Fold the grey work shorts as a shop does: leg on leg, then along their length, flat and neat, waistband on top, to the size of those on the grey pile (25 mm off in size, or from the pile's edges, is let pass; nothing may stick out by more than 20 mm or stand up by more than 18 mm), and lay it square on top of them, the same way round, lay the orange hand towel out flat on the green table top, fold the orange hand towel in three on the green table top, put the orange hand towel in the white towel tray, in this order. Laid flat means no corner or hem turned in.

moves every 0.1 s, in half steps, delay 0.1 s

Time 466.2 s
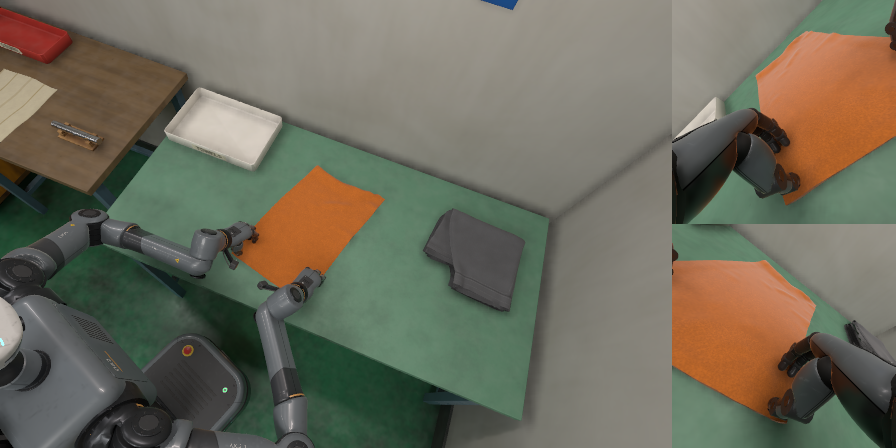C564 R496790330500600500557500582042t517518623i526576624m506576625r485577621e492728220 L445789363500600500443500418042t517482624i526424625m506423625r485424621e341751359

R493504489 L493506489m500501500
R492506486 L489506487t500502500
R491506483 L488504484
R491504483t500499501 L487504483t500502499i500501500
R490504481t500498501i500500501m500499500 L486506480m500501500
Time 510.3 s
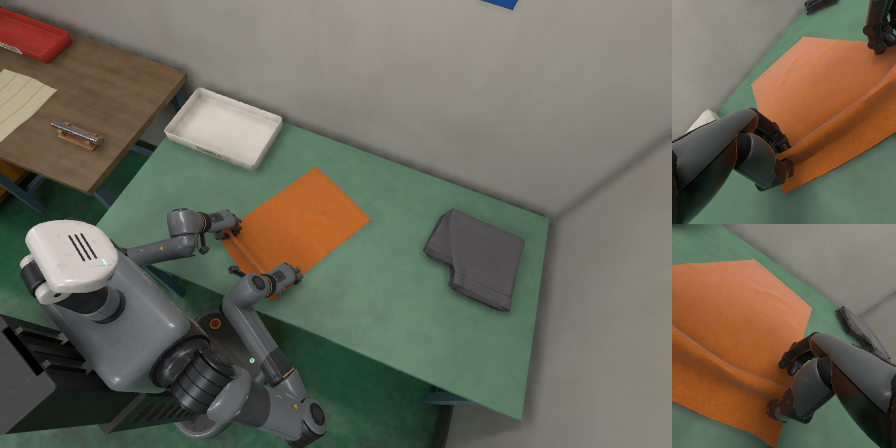C564 R476787333499600500574500567047t517515624i526578625m506578625r485579621e497756236 L432786373500600499425499434012t518465622i525438623m506434624r486438621e333772338

Rt500499500e487512499 L502500504t499503501i500499501
R495498497 L505500503502500501500t500503501m500500501
R495500497499500497500e487510499 L505500503t500503501
R497500498e487510499 L503498502
R497500498e489508498 L503500502501498498500m500501500r500501500
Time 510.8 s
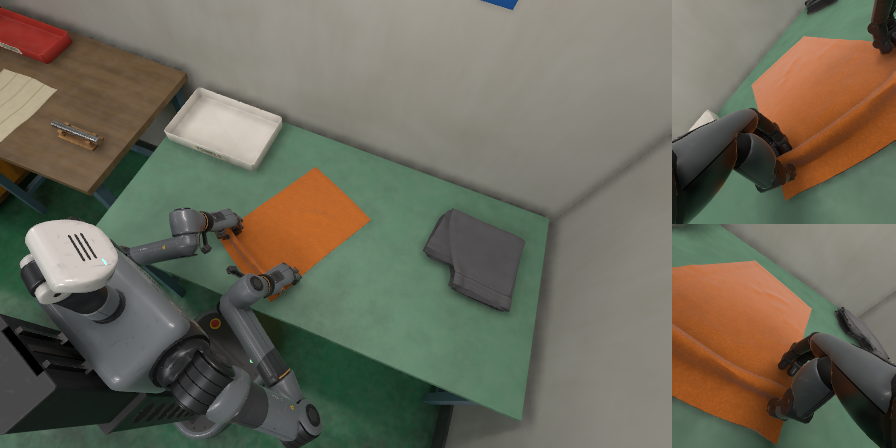C564 R475787333500600500574500567046t517516624i526578625m506578625r485578621e494758236 L433786374499600500425499434018t517470623i525437624m506434625r486440621e334773339

hold
R498500499 L503502499500500500500t500506500i501494500m500495500r499491500
R498504499 L503502499t500509500i501491500m500492500r499488500
Lr499489500
L500502500m500497500
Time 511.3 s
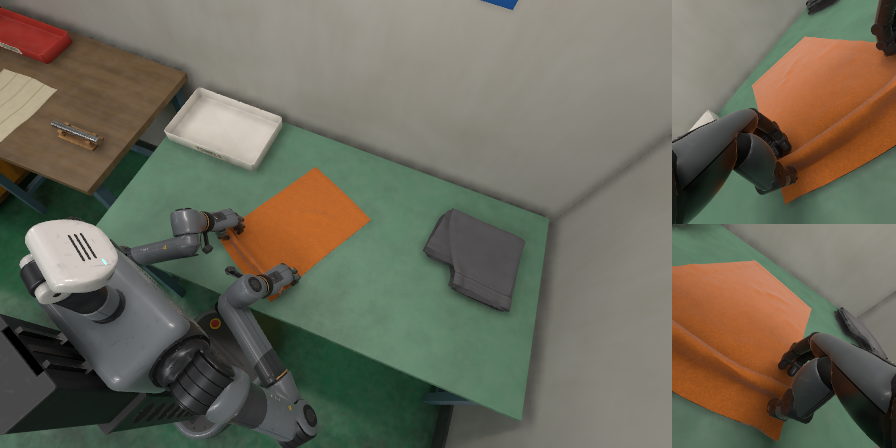C564 R475787333501600500574500567046t517516624i526578625m506578625r485578621e493759236 L434787374500600500425500434031t517477623i526430624m506429625r485431621e334773339

hold
L500500500r500499500
R500502500 L500500500
R500504500 L500502500
R500506500 L500506500
R500506500 L500506500
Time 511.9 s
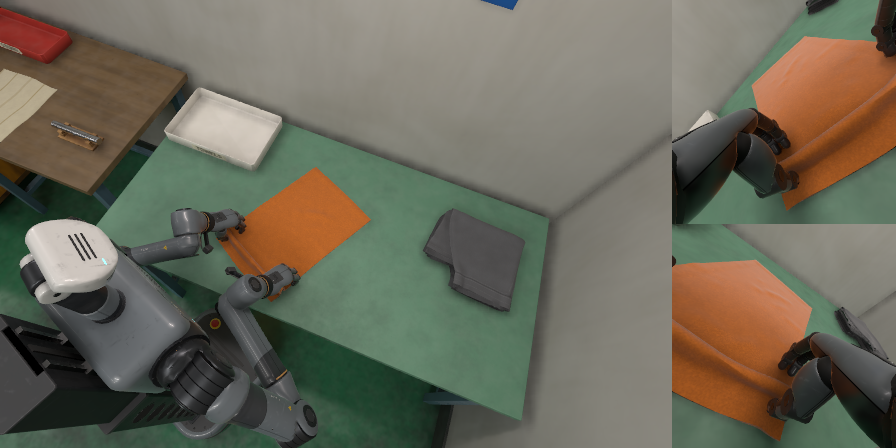C564 R475788333500600500574500567046t517516624i526578625m506578625r485578621e493759235 L434787374500600500425500434035t517479623i526428624m506427625r485427621e334773339

L500504500
hold
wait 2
R500502500
Re498490496 L500502500e495488497
Re497480494 Le492476493
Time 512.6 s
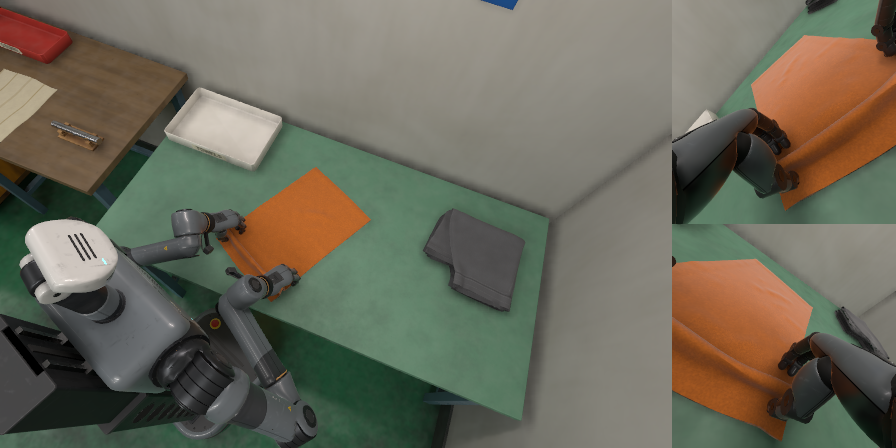C564 R475789333501600500574500567046t517516624i526578625m506578625r485578621e493758235 L434788374500600500425500434035t517479623i526428624m506427625r485427621e334772338

Re496470491 Le489468491
Re496468491 Le487464490
Re495466493 Le487460490
Re495466493 Le489460491
R500500500e496468495 L498500499e491464492
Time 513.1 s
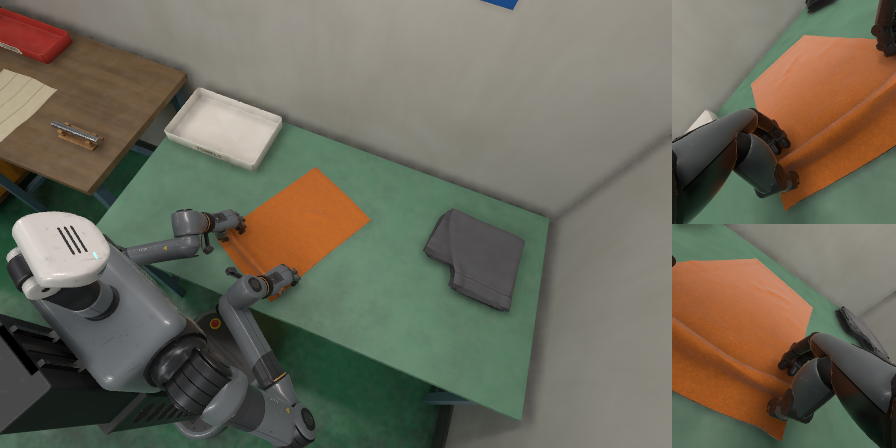C564 R475789333501600500574500567046t517516624i526578625m506578625r485578621e492750233 L434788374500600500425500434035t517479623i526428624m506427625r485427621e331762336

Re496474495 Le492470493
R500498500 L500500500
Re498492499 Le499490497
hold
hold
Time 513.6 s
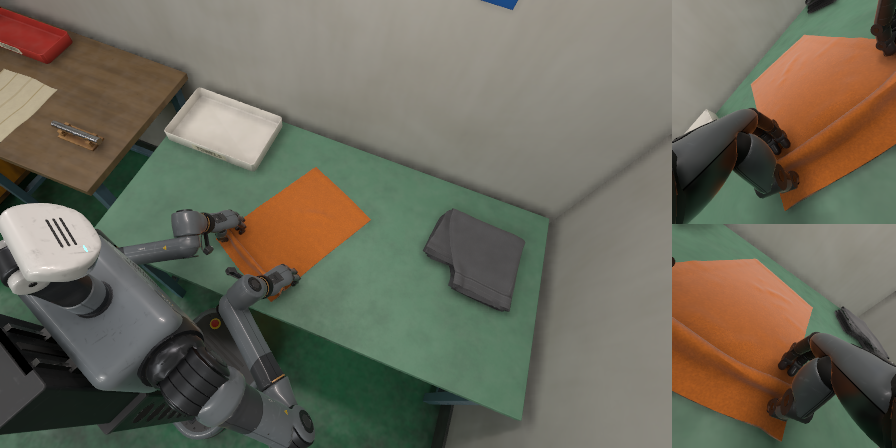C564 R475789333501600500574500567046t517516624i526578625m506578625r485578621e491745233 L434788374500600500425500434035t517479623i526428624m506427625r485427621e330758335

hold
hold
R498500499 L498500499
R496502495 L497500498
R492502493501500498500 L495502497501500498500
R492502493503500499500 L493502496
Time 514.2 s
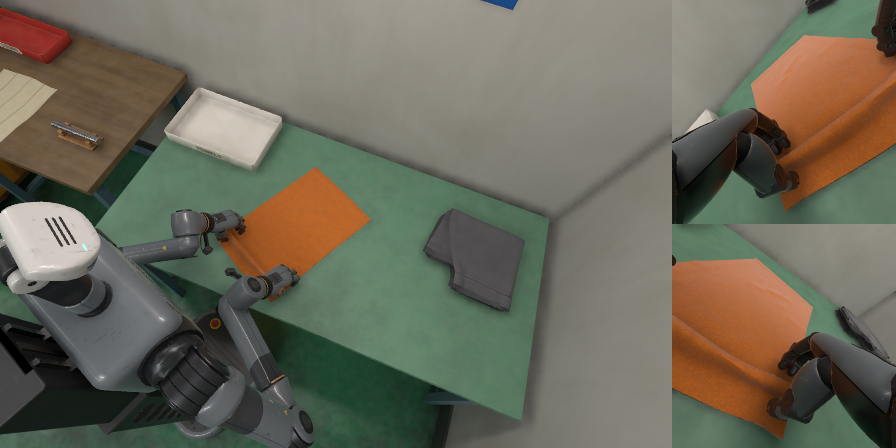C564 R474789332501600500574499567046t517516624i526578625m506578625r485578621e491746232 L433788373500600500425500434035t517479623i526427624m506427625r485427621e329757335

R492502493 L493502496
R494502494 L495504497i500500501
R498502496
Lt500500501i500501500
hold
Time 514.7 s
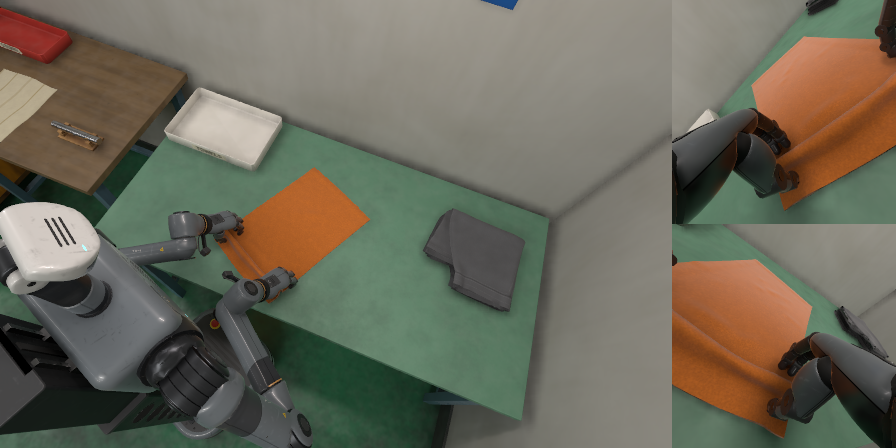C564 R473789331501600501574499567046t517516624i526578625m506578625r485578621e490745230 L432788373501600501425501434035t517479624i526427625m506427625r485427621e328757334

hold
Li500501500
R500502500
R500504500 L500504500
R500504500 L500506500
R500504500
hold
R500506500 Lt499500499
Rt499499500
R500504500 Li500501499
hold
Ri500501499
Li500501500
Rm500501500
Rt500497500i500502500m500503499r500502500 Lt500504500i500498500m500497500r500497500
Rt500490500i501508501m500510500r499508500 Lt501511500i501491500m500490500r499491500
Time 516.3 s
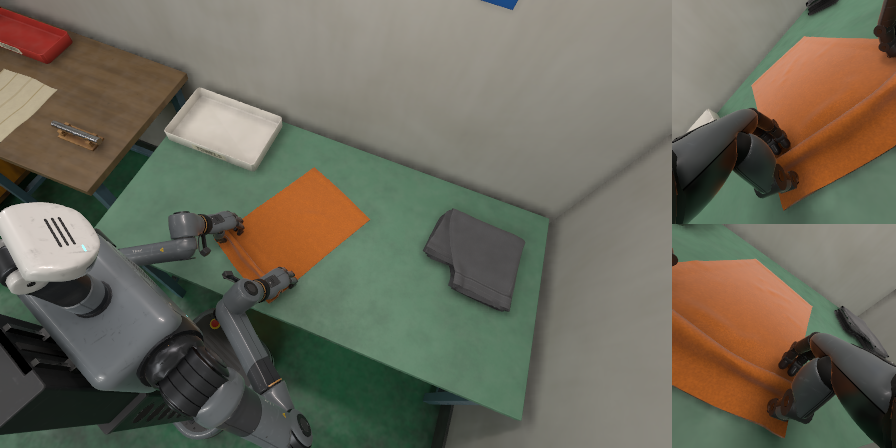C564 R473790331501600501574499567047t517515623i526579624m506579624r485579621e490746230 L432788373501600501425501434035t516479623i526427624m506427624r485427621e328757334

Rt500482500i501513501m500517500r499513500 Lt501518500i502483500m500482500r499487500
Rt500476498i502517500m500522499r499516500 L498506499t501524499i502477499m500476499r499485500
R498504499499500497500t500477497i502516499m500521498r499513500 L497506498t501527498i502477499m500473498r498483500
Rt500483497i501512499m500515498 L497504498t501523496i502480498m500475497r499485500
R498504499i501508499 L497504498t501516495i502484496m500482497
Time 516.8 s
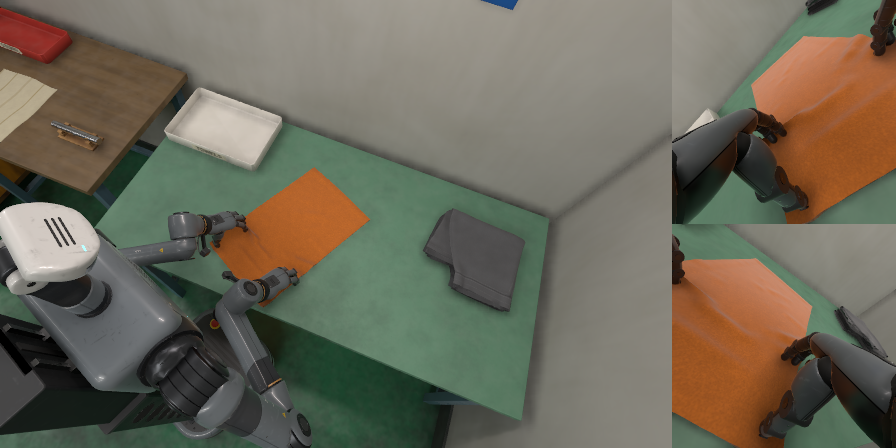C564 R472790331502600501574498567096t516487622i529602624m506607623r483598622e490746231 L432789372501600501425501434096t518512622i529396624m506394623r483403621e327756333

R498504496t501500500i500499500m500501500r500500499 L498504496t500507497i501490497
R498502496t500515504i499492502m500493502r500497499 L498502496t499495502i500496498m500498500
R498502496t500527505i499486502m500489502 L498502496t499489505i499506503m500503502
R498504499t501531504i499485502m500488502r500498500 L497502498i499511504m500506503
R499506497t501522502i499491501m500493501 L497504498i499510504m500508503
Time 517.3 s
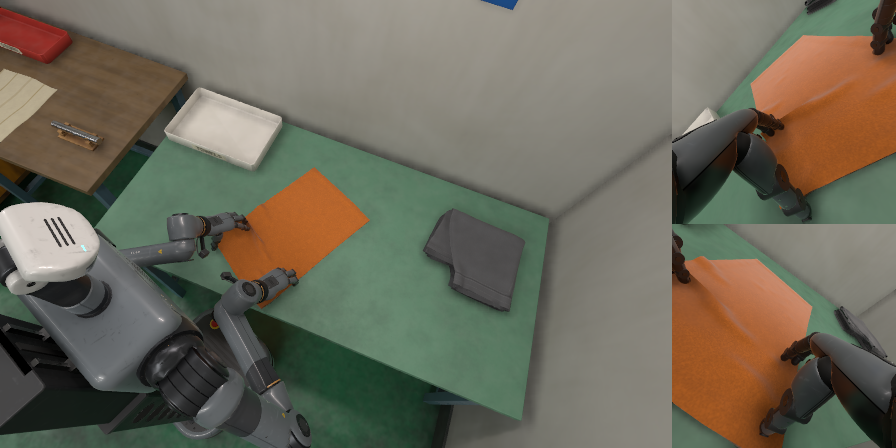C564 R471789330501600501574498567071t516506625i527589626m506597625r483596621e490746230 L431789372501600501425501434096t517509623i529395624m506389623r483399621e326756333

Rt501510500i500498500r500498500 L498506499500502500500t500497501i500503501m500504502
R501506498t501500499i500502499r500497500 L498508499t500488502i500504501m500507501r500501500
Rt501497499r500496500 L498506496499500502500t500480503i500508502m500509501
R499504497t500497499m500499500r500496500 L496506495t500481502i500509502m500509501
Rm500498500r500496500 Lt500489500m500506501r500502500
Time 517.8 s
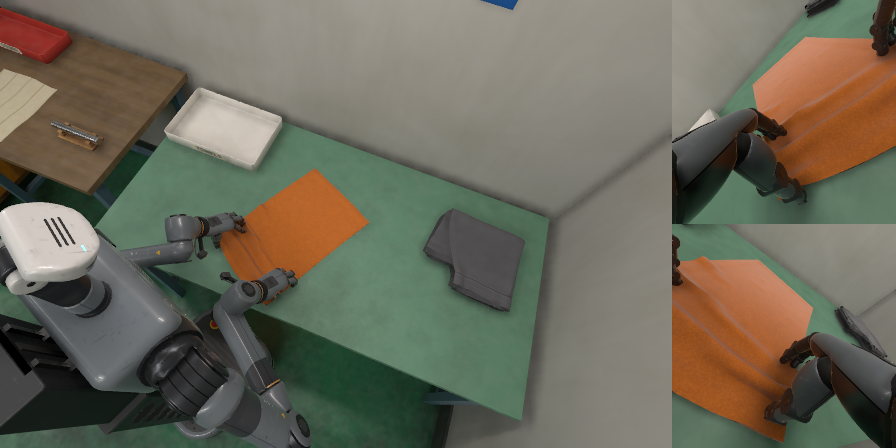C564 R471789329501600501574498567069t517508624i528591626m506596625r483591621e489746230 L430789371502600502425503434074t517492626i528405627m506399625r483400621e325755332

R498504499t500497500r500496500 L495508497t500497500i501500500r500503500
R498504499t500497500m500498500 L495508497t500503499i501497499m500501500
R498504499 L495506497t500506499r500503500
R497504498t500497500 L496506495t500507499i500496499
L496506495t500506499
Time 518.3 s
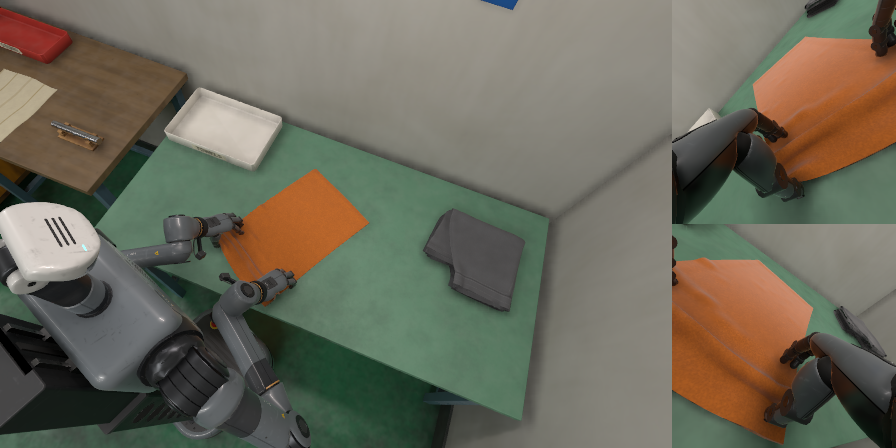C564 R471789329502600501574498567070t516506624i528591625m506595625r484588621e489746230 L430789371502600502425502434077t517495625i528404627m506400625r483404621e324755331

R498504496 L496504495i500497499
L496504495t500503499i500497499
R499504497 Lt500503500
R497504498t500497499i500500499 L495506497t500502500r500501500
L495504497
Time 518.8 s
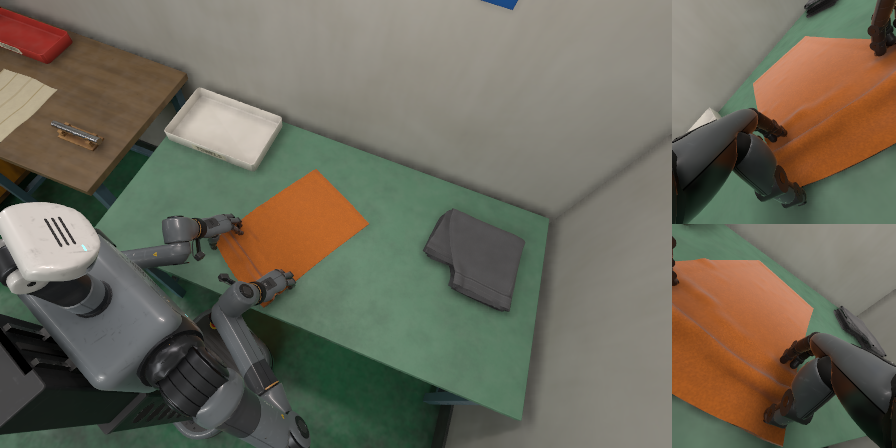C564 R470789329502600501574498567071t516505624i528591625m506595625r484588621e489746229 L429789370502600501425502434083t517501624i528402626m506399625r483404621e323754330

hold
Rt501500500m500498500r500499500 L498506499
Ri500499500r500498500
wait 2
R500496500t500499501i500500501r500501501 L498496499t500501500i500496499
R501486498t500493500i501506501m500505500r499507501 L498486499t500502500r500499500
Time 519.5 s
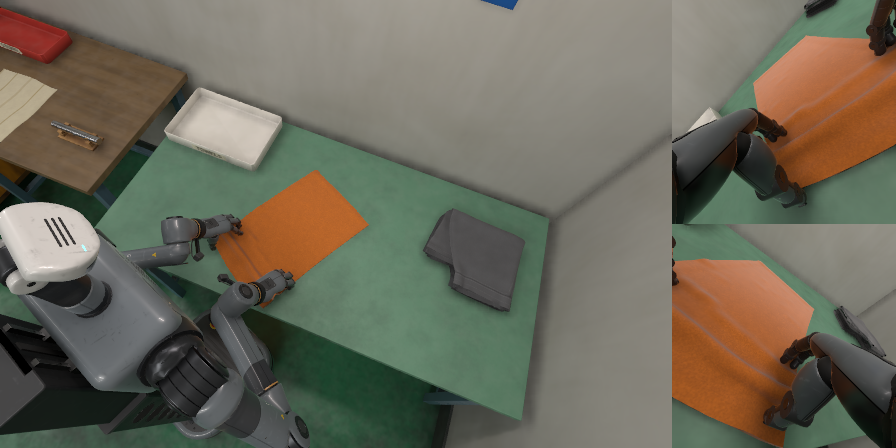C564 R470789328502600501574498567073t516503624i528591625m506594625r484587621e489746229 L428788369501600501425502434085t516502624i528400626m506400625r483405621e323754330

R500480500t500486499i501512500m500511500r499514501 L500480500t500504500i500499499m500501500r500497500
R500480500t501485498i501511499m500513500r499515500 L503478499i500499499m500501500r500496500
R500484500i501508498r499510499 L503482499i500502500
R500486500502496501500r499508499 L502484501i500501500
R499490502502490501500t500499500 L502486504
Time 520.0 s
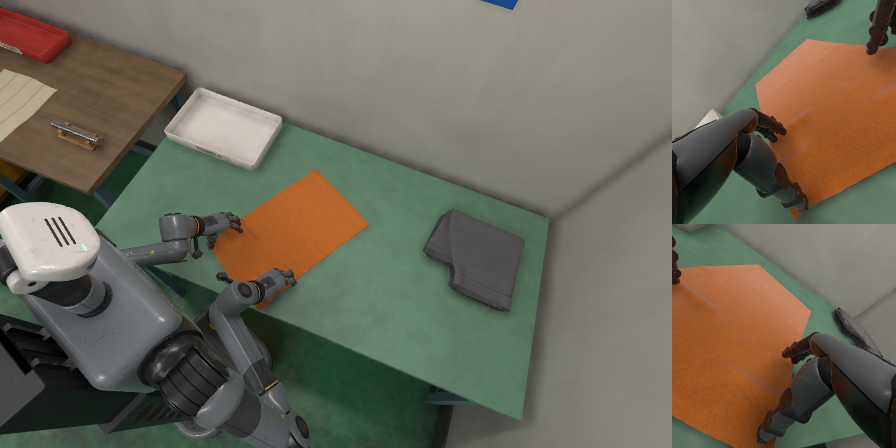C564 R470784328501600502573498569096t517487622i529604624m506607625r482606621e489745229 L428783370501600501425501434088t516505624i528401625m506401625r483401621e324755331

R497492501501484498500 L506488506
R495492501501480498500 L511490509
R493494505500478500500 L518490513499500502500
R492496507500476500500 L524492519
R489494507500476500500 L528492523499500502500
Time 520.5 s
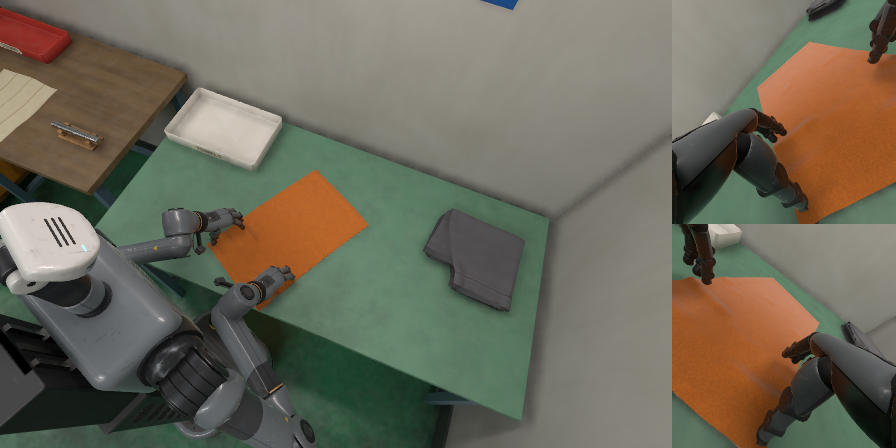C564 R469783329502600502559497580096t517487622i529604624m506607625r482607621e493741227 L432781372500600500425500434087t516505624i528401625m506401625r483401621e330758335

R484494507499476502500 L535490527
R483494509500474500500 L540490530499500502500
R483496509500474500500e486508492 L547492534
R481496510500474500500e461528484 L552492537
R478496510500472500500e457530486 L554494538500502500500
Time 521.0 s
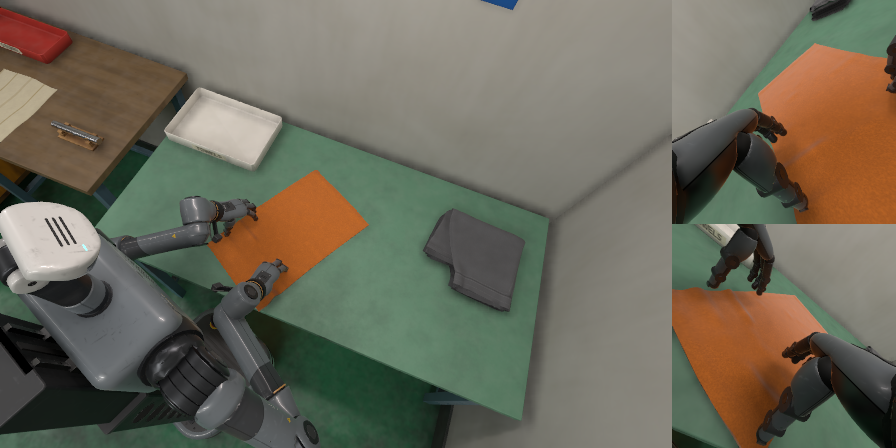C564 R464781332501600502538498592096t517487622i529604624m506607625r482607621e492742226 L444778381499600500425499434087t516505624i528401625m506401625r483401621e344762344

R480496511500472500500e463526492 L555494537
R480496511500472500500e468522495 L556496535499500502500
R477498512502470501500e475518499 L559496534
R478500510502470501500e483512502 L559498530498500499500
R479500508500472500500e494508506 L558500524
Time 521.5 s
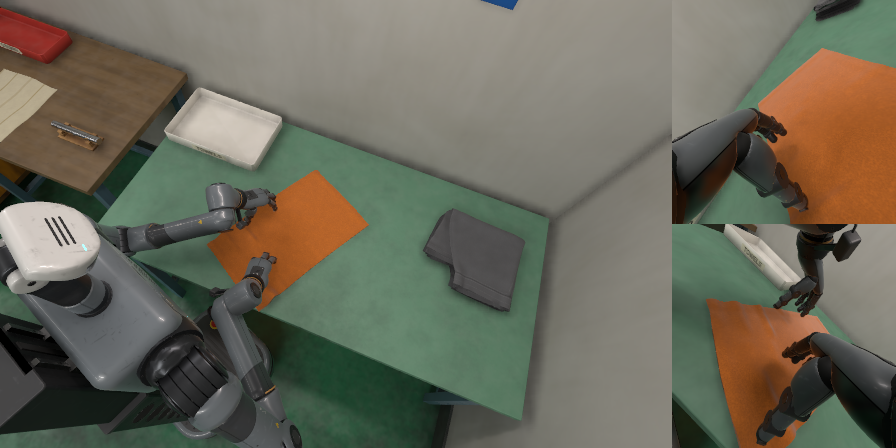C564 R458781335501600502512497599096t517487622i529604624m506607625r482607621e484747226 L460778390497600498424497435087t516505624i528401625m506401625r483401621e361761354

R477500507500472500500e509500512 L561502522500500500500
R476502509500470500500e520494517 L568504523499500502500
R479502508500472500500 L575506523
R476504509500472500500 L577506522e561474538
R474504508500472500500 L576506521500500500500e555466548
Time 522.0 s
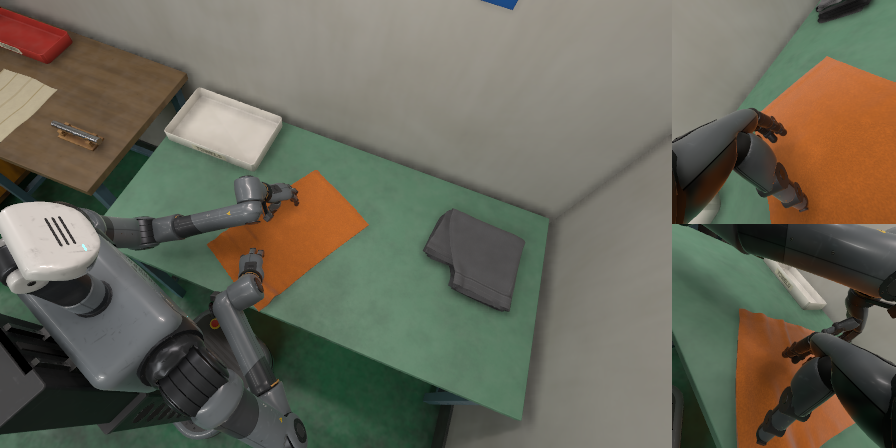C564 R452781337500600502485498599096t517487622i529604624m506607625r482607621e489746230 L479779395496600497424495435087t516505624i528401625m506401625r483401621e378757361

R474504508499474502500 L571508521e556464539
R477506507499474502500 L568510519498500499500e552462535
R480506507500474500500 L564510517e548462533
R483506506500476500500 L554510515500500500500e541464529
R484506504500478500500 L547510511500500500500e536466526
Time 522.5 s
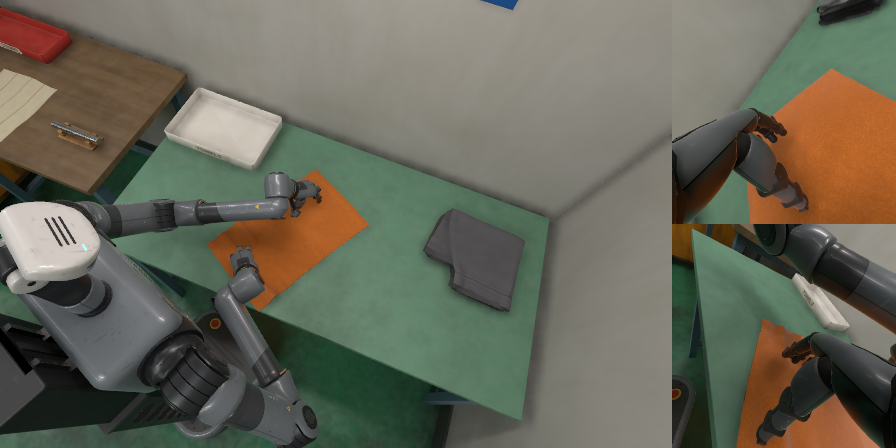C564 R446783339500600502459498591096t517487622i529604624m506607625r482607621e494745236 L498782400494600496424493436087t516505624i528401625m506401625r483401621e392747371

R485508503500478500500 L538510511e530466524
R486508504500478500500 L529508510500500500500e523470520
R489506503500480500500 L519508507e517482510
R492506502500482500500 L512510503498500499500e511492502
R494508503500486500500 L505512499
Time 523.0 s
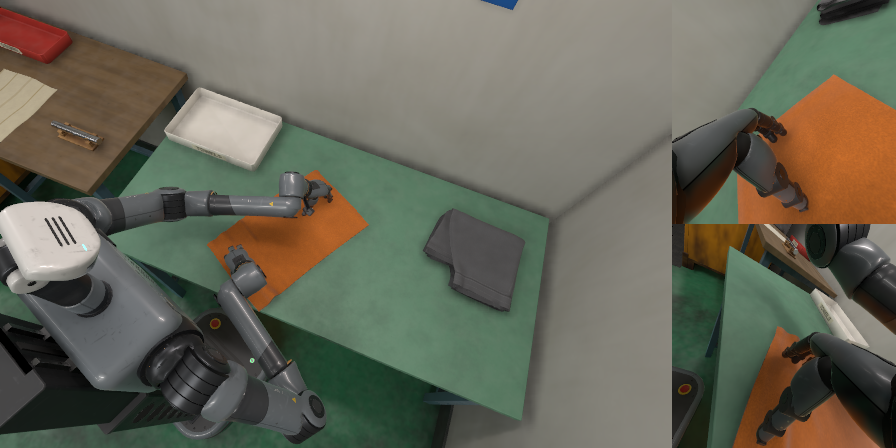C564 R443785340500600502443499582096t517487622i529604624m506607625r482607621e498743241 L504784402494600495424492436087t516505624i528401625m506401625r483401621e398740375

R494510503499492502500 L501510498
R495512501499496502500 L500512500500500500500
R497516501500496500500 L499514502
R497518501 L500516500
R497516501500498500500 L500516500
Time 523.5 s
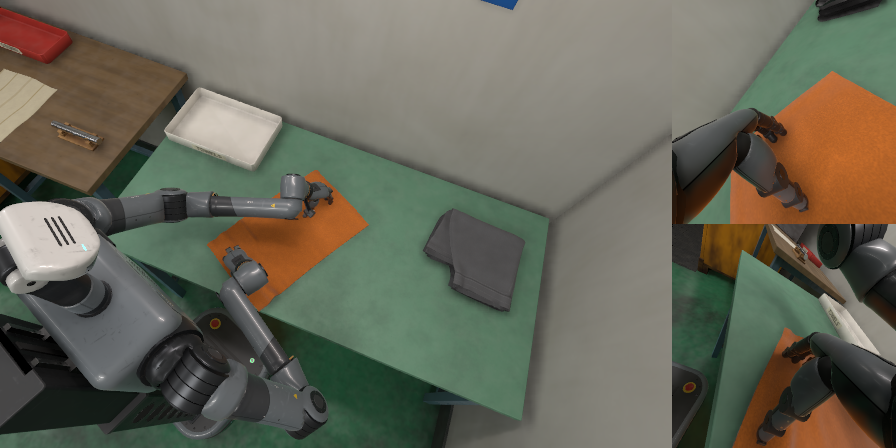C564 R442789341500600501440499580096t517487622i529604624m506607625r482607621e498743243 L504788402494600495424492436087t516505624i528401625m506401625r483401621e398740374

R497510501 L498510499
hold
R502502501
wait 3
R502502501m500499499 Li500501499
R503502502
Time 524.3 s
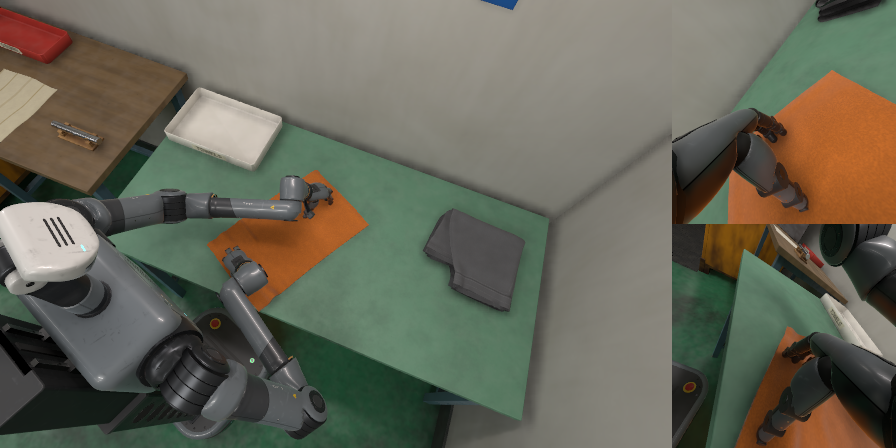C564 R441790341499600501439498580096t517487622i529604624m506607625r482607621e498743243 L504788402495600496424494436087t516505624i528401625m506401624r483401621e398741374

hold
Ri500503499
Li500501501
Rt499501500m500500501
hold
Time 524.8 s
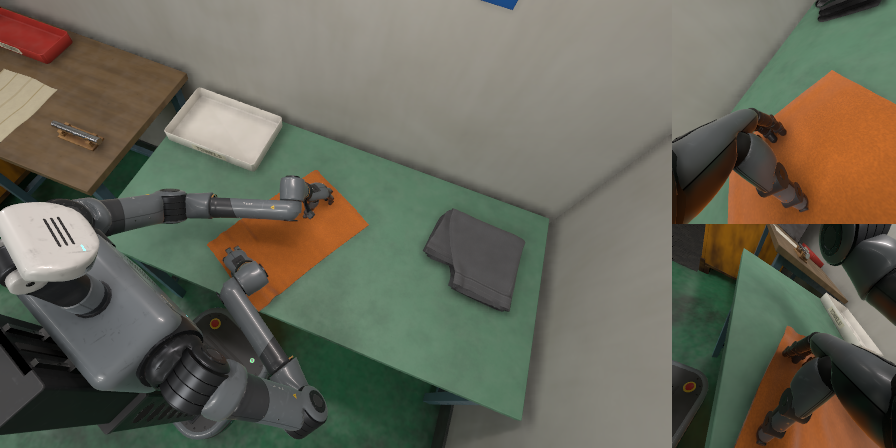C564 R442790341500600501439499580096t517487622i529606623m506607624r482607621e498743243 L504788402495600496424494436087t516505624i528401625m506401624r483401621e398741374

R502504501
hold
R500506500
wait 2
Lm500500501
Rt501501500 Li500500501
